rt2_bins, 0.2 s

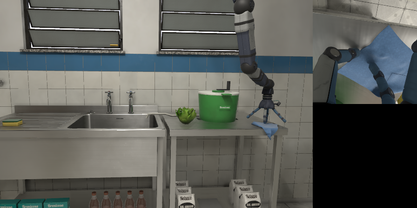R 334 -16 920, 0 0 -100, -95 -30 0, 31, tips 0 -23 147, 114 0 130, 0 23 147, -115 0 129. Base. Camera -1202 -705 1229, 63 77 -13, 77 -63 1

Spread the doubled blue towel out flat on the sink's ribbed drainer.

0 128 128 127 128 128 128 203 128 128 128 128 128 128 128 128 128 128 128 128 128 128 128
